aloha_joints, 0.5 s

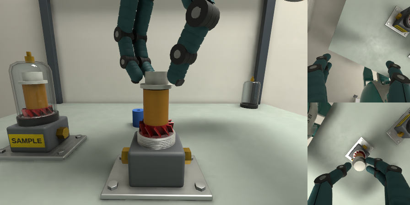R joints 110 62 -54 132 -71 100 -102, 339 -111 136, 0 1 -100, 94 33 0, 34, tips 0 -26 146, 12 24 146, -12 25 147. L joints 121 89 -71 132 -65 92 -18, 361 222 153, 0 0 -100, 0 -100 0, 126, tips 0 75 145, 12 -74 147, -12 -74 147. Torso joints 404. Base. Head -24 12. Camera 184 -38 135, 89 -40 -21, -41 -91 0
[2.108, 1.546, -1.245, 2.300, -1.135, 1.612, -0.319, 1.00, 0.000, 0.075, 0.145, 0.012, -0.074, 0.147, -0.012, -0.074, 0.147, 1.912, 1.075, -0.948, 2.301, -1.232, 1.745, -1.772, 0.27, 0.000, -0.026, 0.146, 0.012, 0.024, 0.146, -0.012, 0.025, 0.147, 0.404, 0.000, 0.000, 0.000, -0.417, 0.211]

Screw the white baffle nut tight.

[2.108, 1.546, -1.245, 2.300, -1.135, 1.612, -0.319, 1.00, 0.000, 0.075, 0.145, 0.012, -0.074, 0.147, -0.012, -0.074, 0.147, 1.911, 1.075, -0.947, 2.302, -1.233, 1.746, -1.780, 0.17, 0.000, -0.019, 0.146, 0.012, 0.018, 0.146, -0.012, 0.018, 0.147, 0.404, 0.000, 0.000, 0.000, -0.418, 0.211]
